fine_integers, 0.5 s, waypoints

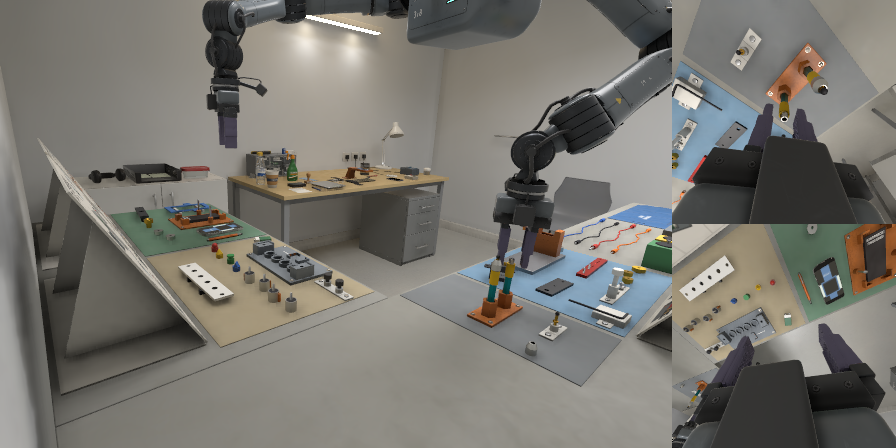R 577 -161 286, 0 0 -100, 0 -100 0, 94. L 120 369 109, 1 -1 -100, 72 -70 1, 31. Base. Camera 719 844 360, -40 -87 -28, -91 40 4
57707,-16095,28633,-31413,3,14,9400,11968,36923,10890,28865,12182,69,3131,0,0,0

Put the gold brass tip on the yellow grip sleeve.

57701,-16073,28621,-31413,2,14,9400,11551,40925,15992,29411,10903,-33,3131,-1,3,0
